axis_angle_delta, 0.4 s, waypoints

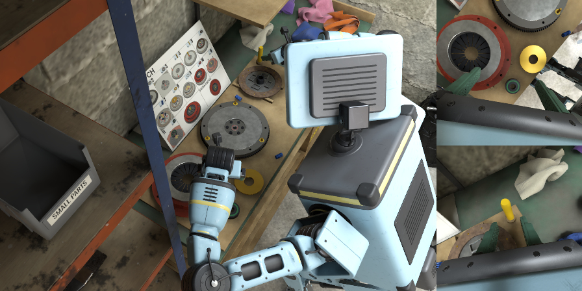R 599 -446 90, 72 -22 -66, -29 -96 1, 44. L 423 190 172, 15 -30 -94, -89 -45 0, 110. Base. Camera 89 724 1237, 31 -48 -82, -84 -55 0

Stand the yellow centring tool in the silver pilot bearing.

right position: 0.8 -0.2 -0.2; rotation: 0.05 -0.37 -0.93 0.1; gripper: 4.1
left position: 0.0 0.0 0.1
